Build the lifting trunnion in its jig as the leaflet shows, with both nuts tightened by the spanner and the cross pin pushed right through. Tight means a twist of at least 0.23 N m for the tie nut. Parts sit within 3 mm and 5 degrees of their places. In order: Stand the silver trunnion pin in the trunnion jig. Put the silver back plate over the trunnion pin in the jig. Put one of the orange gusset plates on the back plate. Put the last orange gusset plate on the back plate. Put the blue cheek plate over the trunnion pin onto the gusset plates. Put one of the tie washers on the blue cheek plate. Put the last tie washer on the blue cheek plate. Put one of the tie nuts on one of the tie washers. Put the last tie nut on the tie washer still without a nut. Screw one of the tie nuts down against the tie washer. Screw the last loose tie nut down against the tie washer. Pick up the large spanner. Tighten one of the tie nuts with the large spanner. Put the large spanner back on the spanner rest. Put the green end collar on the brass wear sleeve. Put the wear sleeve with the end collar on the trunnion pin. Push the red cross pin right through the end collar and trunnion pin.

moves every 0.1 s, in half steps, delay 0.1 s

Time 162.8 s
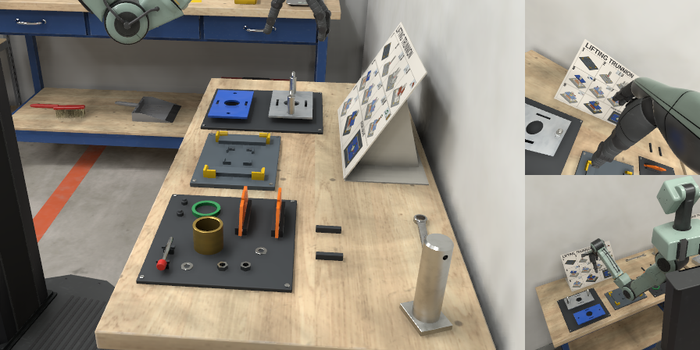C528 R520596614501600500597499477115t519487648i527625649m505626650r484626645e421587599

hold
B500500498
B500500493
B500500486
B500500479
R500500497 B500500473
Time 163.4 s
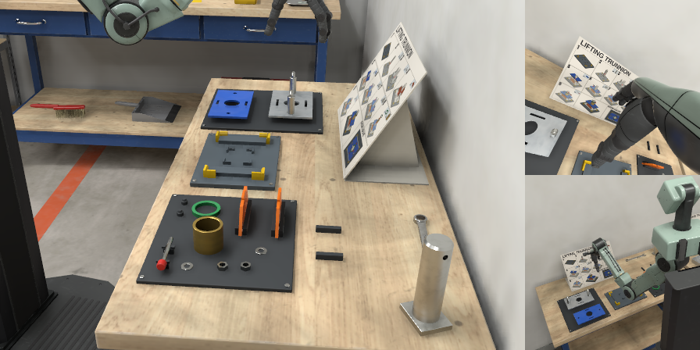C528 R521596607501600500596499473115t519487648i527625649m505626650r484626645e421587596

B500500466
R500500497 B500500460
B500500455
B500500451
B500500446
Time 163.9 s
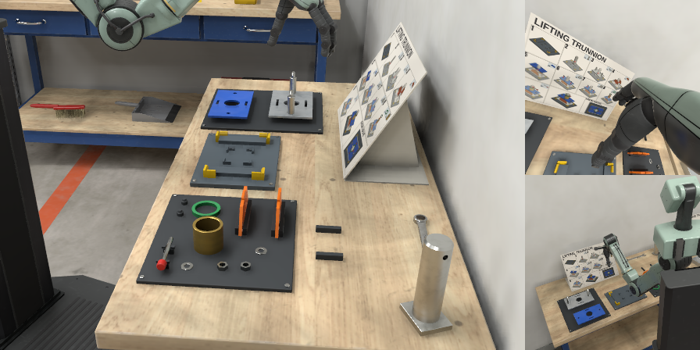C528 R522596578501600499591499459115t519487648i527625649m505626650r484626645e422587584

B500500442
R500500497 B500500438
B500500436
B500500434
B500500433
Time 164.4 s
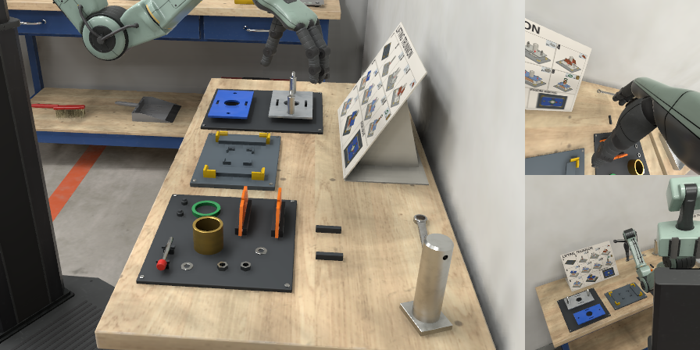C528 R514596536501600499579499438115t519487648i527625649m505626650r484626645e418587565

B500500433
B500500433
B500500433
B500500436
B500500438
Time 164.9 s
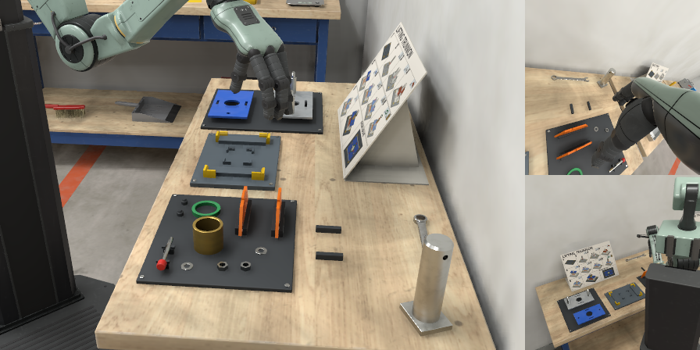C528 R495596494501600499560499420115t519487648i527625649m505626650r484626645e409587547

B500500441
B500500445
B500500449
B500500453
R500500503 B500500458
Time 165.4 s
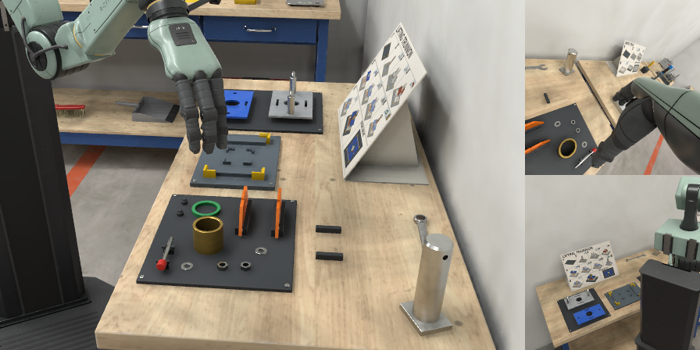C528 R472596465501600499542499409115t519487648i527625649m505626650r484626645e399587534

B500500464
B500500471
R502498501 B500500477
B500500484
R502500501 B500500490
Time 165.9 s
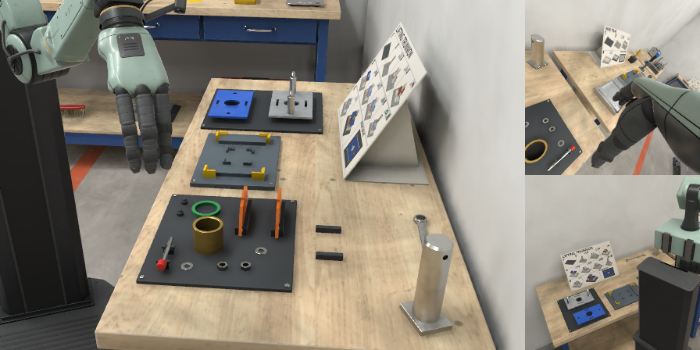C528 R458596453501600499533499405115t519487648i527625649m505626650r484626645e393587529

R502500501 B501500497
B507500500
B516500501
B526500500
B535500500
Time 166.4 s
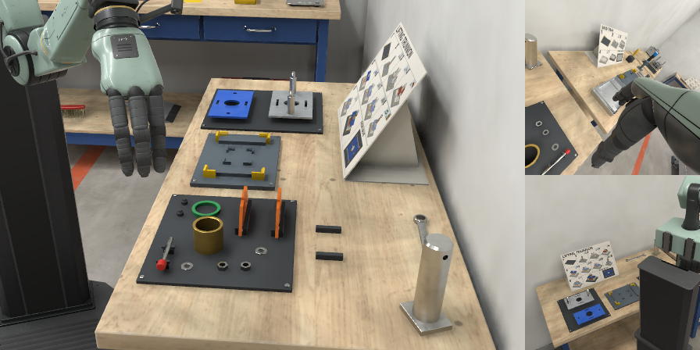C528 R459595447501600498532498405115t519487648i527625649m505626650r484626645e395588522

B543500500
B550500500
B554500500
B557500500
B558500499
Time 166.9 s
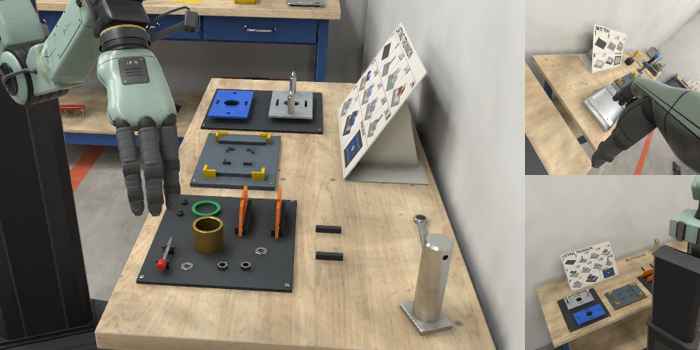C528 R468595420500600499532499405115t519487648i527625649m505626650r484626645e403587496

B558500499
R500500500 B556500500
B552500500
B546500500
B538500500
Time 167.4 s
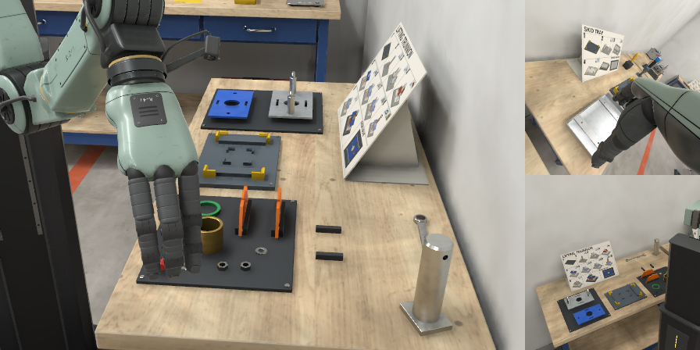C528 R477596391500600499532499405115t519487648i527625649m505626650r484626645e413587468

B530500500
B520500499
B510500500
B503500503
B500500509
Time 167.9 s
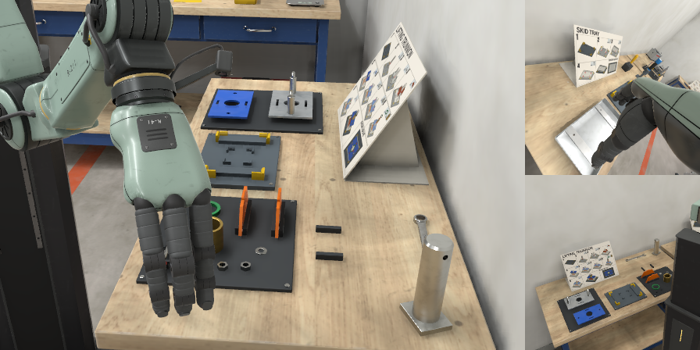C528 R480596382500600499532499405115t519487648i527625649m505626650r484626645e416587459

B499500517
B500500526
R503502500 B500500535
B500500542
R502500504 B500500548
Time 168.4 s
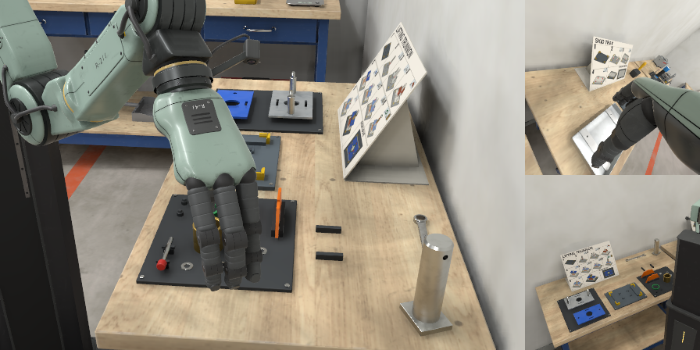C528 R495596395501600499542499409115t519487648i527625649m505626650r484626645e422587465

B500500553
B500500558
B500500562
B500500564
R502498501 B500500565
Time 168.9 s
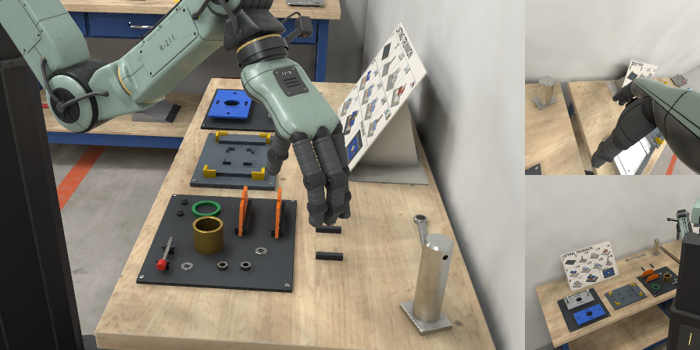C528 R519596428501600499561499421115t519487648i527625649m505626650r484626645e433587479

B500500565
B500500563
B500500561
B500500558
R498500499 B500500553
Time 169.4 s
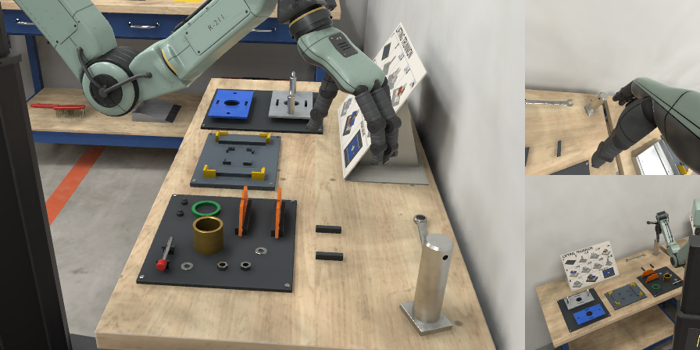C528 R537596467501600499578499438115t519487648i527625649m505626650r484626645e441587496

B500500547
B500500540
R500500497 B500500533
B500500525
R500500497 B500500516
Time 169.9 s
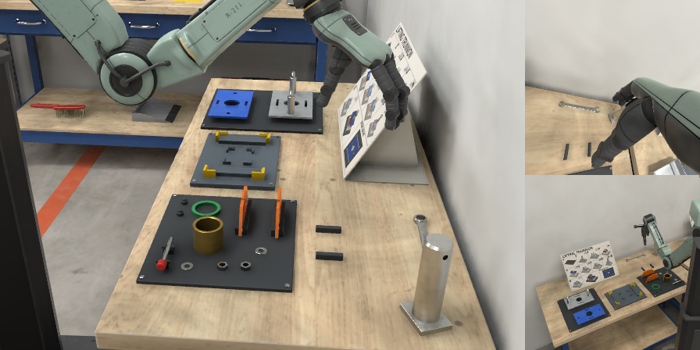C528 R543596492501600499587499450115t519487648i527625649m505626650r484626645e444587507

R498500496 B500500508
hold
hold
hold
R500506500e500506500
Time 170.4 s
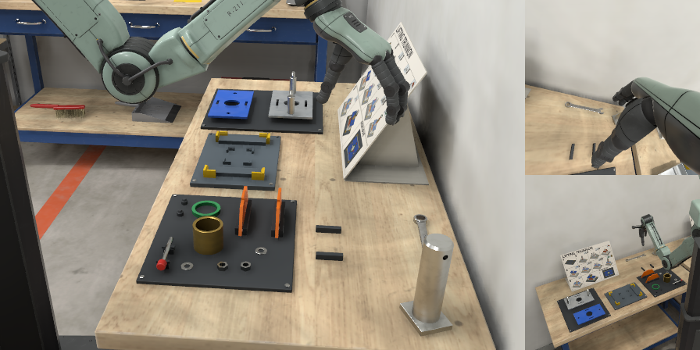C528 R543596494501600499587499451115t519487648i527625649m505626650r484626645e444587508

R500518500e500518500
R500526500e500526500
R500522500e500524500
hold
hold
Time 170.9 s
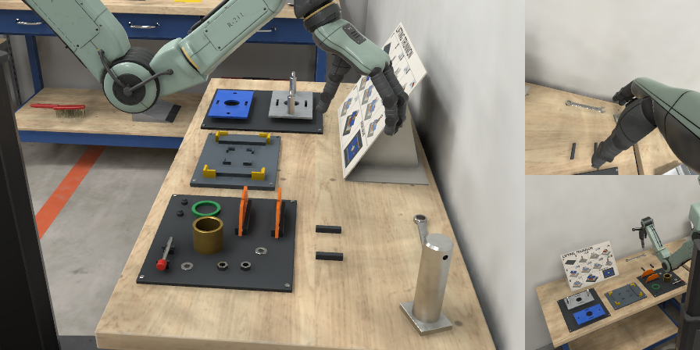C528 R543601494501600499587499451115t519487648i527625649m505626650r484626645e444592508

hold
hold
hold
Ri501500500r500497500
Ri502500500m501500500r500471500
R499500502i503500500m502500500r501436480
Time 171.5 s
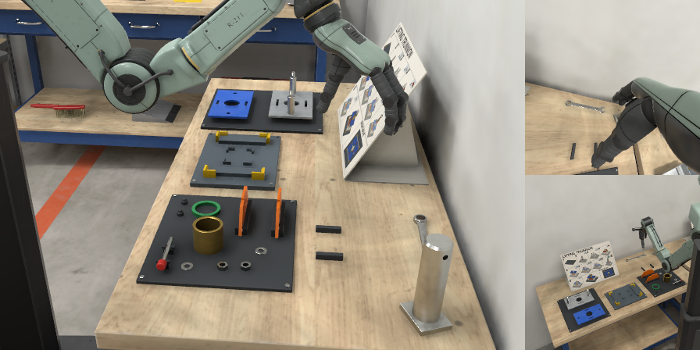C528 R543600494501600499587499451115t519487648i528625649m505626650r484616646e444592508

Rm503500500r502433450
Rr503459443
Rr502487462
hold
Rr500500493
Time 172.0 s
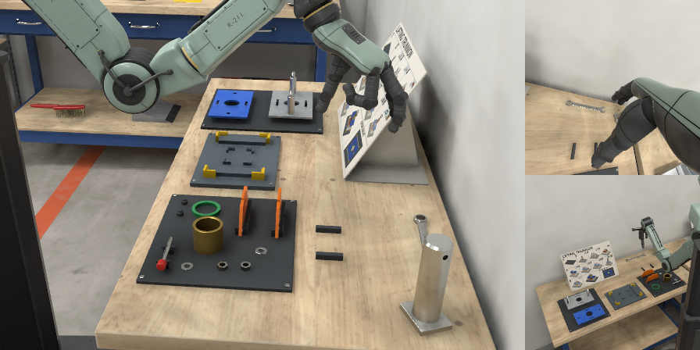C528 R543600494501600499587499451115t519487647i530625649m508626650r487547585e444592508

R503500497500498500500t500502501i500496501m500498500r500501495
R508502481500494500500t500505501i500492501m500494500
R513506459500490500500t500508501i500490500m500491500
R520514434500482500500t500510501i500490500m500490500
R528520415500476500500t500509501i500490500m500490500
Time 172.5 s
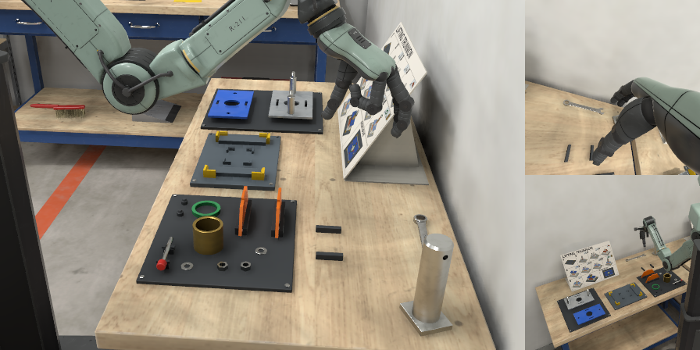C528 R546602486501600499591499459101t520494648i530613650m508616650r487548580e445591503

R530528406501474498500t500506500i500490500m500490500
R532532404500472497500t500504498i500496500m500490500
R535532407500472497500t500503498i500496500m500495500
R536532408500472497500t500506500m500495500
R533532408500474497500
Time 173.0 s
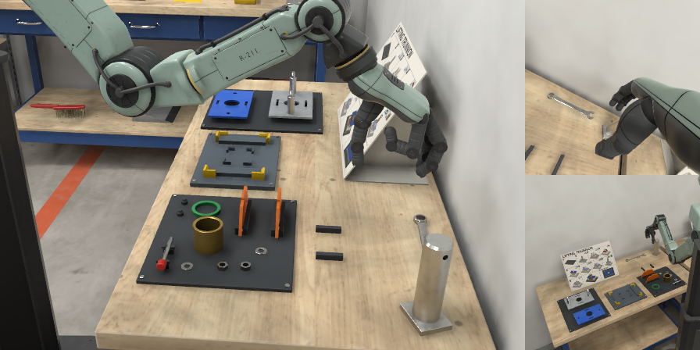C528 R555611461501600500599499485080t520505649i530603650m508604650r487548580e449584487

R529532408500476497500t500505500m500498500
R524528417500478497500t500504500
R521524427500480497500t500501500i500499500m500499500
R518522437500482497500i501500500m500499500
R515522450498486499500t500502500i500499500
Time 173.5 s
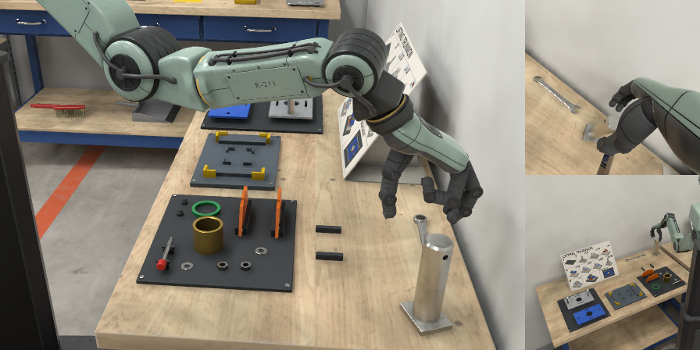C528 R562618439501600501600499505073t520509649i531602650m508601650r487548580e456570472

R509518466498490499500t500510500i500496500m500496500r500500498
R504508485t500516499i499493500m500493499r500500496
Rt500498500i500501500m500502500r500500501
hold
hold
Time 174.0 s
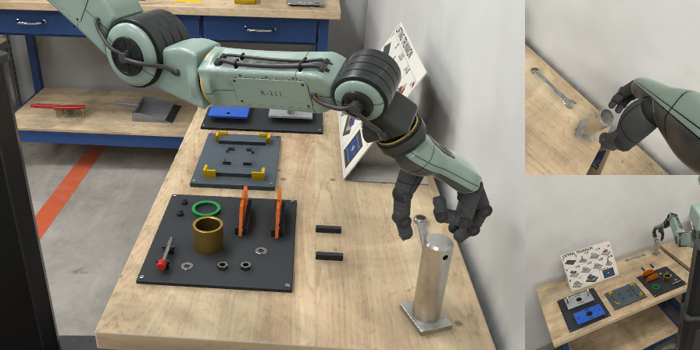C528 R563621434501600500600499510068t520514649i530600650m508601650r487548579e458566468

hold
R504498501500504500500
R510494503500510500500
R515496507500516500500
R516500508500518500500
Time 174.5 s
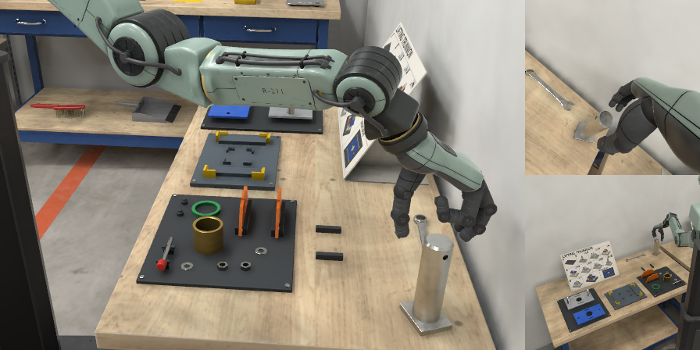C528 R565620435501600500600499503072t520511649i531601650m508602650r487548580e459566470

R513504506500516500500
R512504502498512499500
R504504501
hold
hold
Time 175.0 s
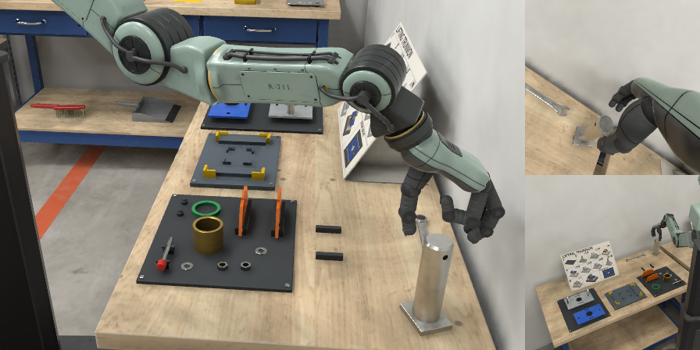C528 R567621436502600500600498494072t520511649i531601650m508602650r487548580e460566472

hold
R501514498502500501500
R503530497
R503540497
R500544497
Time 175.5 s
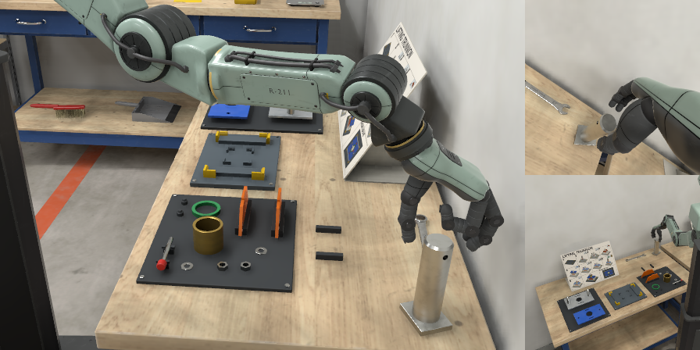C528 R568627435501600500600499494072t520511649i531601650m508602650r487548580e461564471

R500538500
R502528501
R502514501
hold
hold
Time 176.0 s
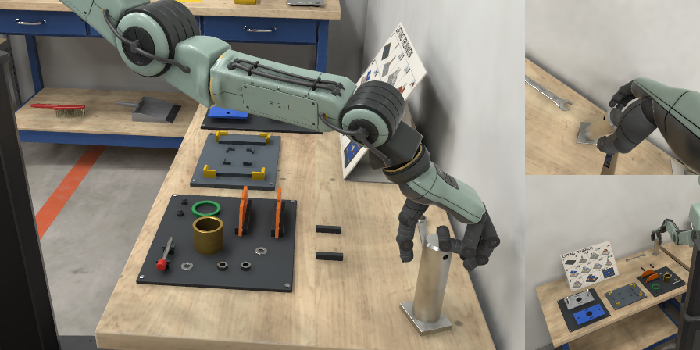C528 R568633436501600500600499494072t520511649i531601650m508602650r487548580e462562471

hold
Rt500501500i500499500m500498500
Rt500504500i500496500m500495500
Rm500495500
Rt500504500i500495500m500495500
Rt500504500i500495500m500495500
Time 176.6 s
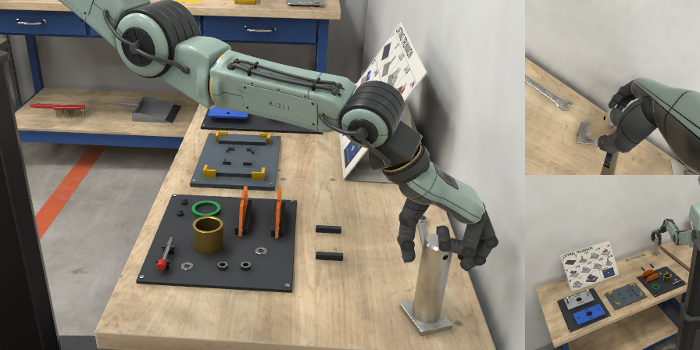C528 R568633436501600500600499494063t520515649i530597650m508597650r487548580e462563471

Rt500504500i500495500m500495500
Rt500504500i500495500m500495500
Rt500504500i500495500m500495500
Rt499504500i500495500m500495500
Rt499504500i500494500m500495500
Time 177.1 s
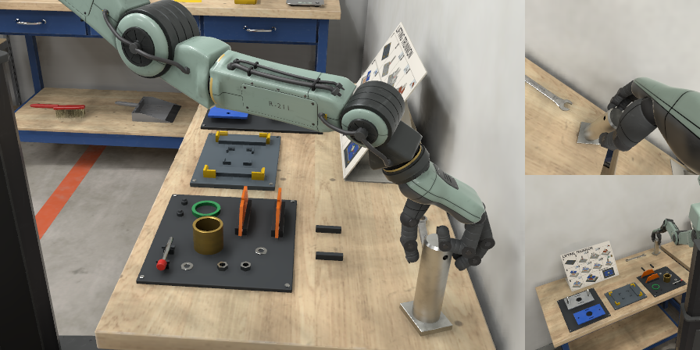C528 R568633436501600500600499494049t520521649i530589650m508588650r487548580e462563471

Rt500505500i500494500m500495500
Rt500505500i500494500m500495500
Rt500505500i500494500m500495500
Rt500500499i500499500m500495500
Rt501508499i500496499m500497499r500500499
Rt502521495i499490497m500492496r500500497
Rt503531492i498486496m499488495r500500496
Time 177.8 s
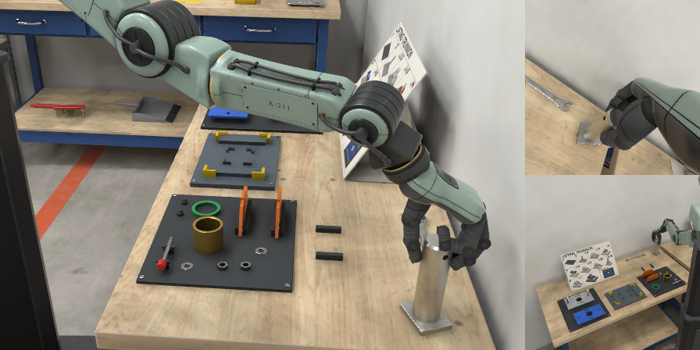C528 R568633435501600500600499494038t520525649i531582650m508582650r487548579e462563471

Ri498486496r500500496
Rt503530492i498485496m499486495r500500497
Ri498484496m500486495r500500497
R500496500t503531491r500500497
R500484500t503532491m500486495r500501497
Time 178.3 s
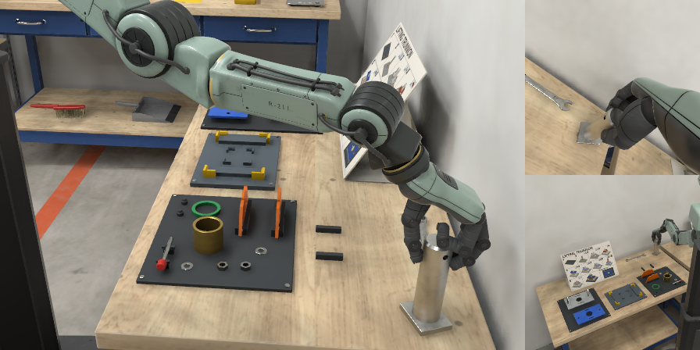C528 R568633436501600500600499494035t519527649i531581650m508581649r487548573e462563471

R500470500t503534490i498483495m500485494r500501497
R502458501r500501497
R499458502r500501497
R497466503
Rm499484494r500502499
